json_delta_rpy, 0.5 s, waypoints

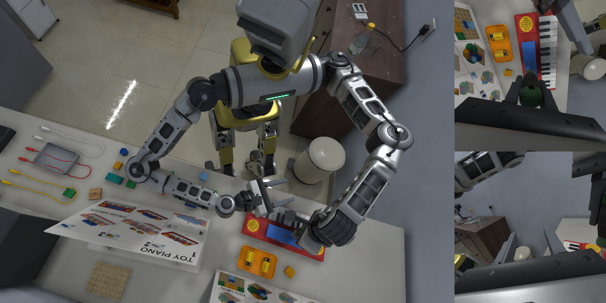R 367 -18 216, 0 100 -6, 100 0 0, 54. L 505 -21 219, 0 0 -100, -60 80 0, 33. Base. Camera 477 -294 937, -37 16 -92, 27 96 6

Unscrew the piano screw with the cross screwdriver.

{"right": {"position": {"x": 0.2, "y": -0.6, "z": 0.0}, "rotation": {"roll": 0.1, "pitch": 0.0, "yaw": 0.0}}, "left": {"position": {"x": -0.4, "y": -0.4, "z": -3.1}, "rotation": {"roll": -0.1, "pitch": -0.4, "yaw": 66.6}, "grip": 0.21}, "base": {"forward": -0.3, "left": 0.0, "turn_left": 0.0}}
